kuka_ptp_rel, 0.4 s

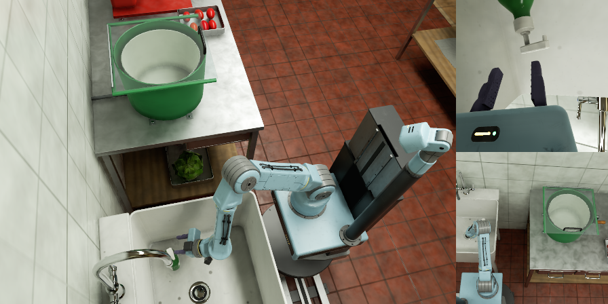R joints -2 50 23 118 -151 67 135, 633 96 741, 79 -26 -56, 31 95 0, 47. Torso joints 394. Base. Camera 606 542 2151, -16 -51 -85, -97 23 5

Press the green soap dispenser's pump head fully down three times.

PTP_REL {A1 0.25, A2 -0.23, A3 0.03, A4 -0.15, A5 0.18, A6 -0.44, A7 -0.18}
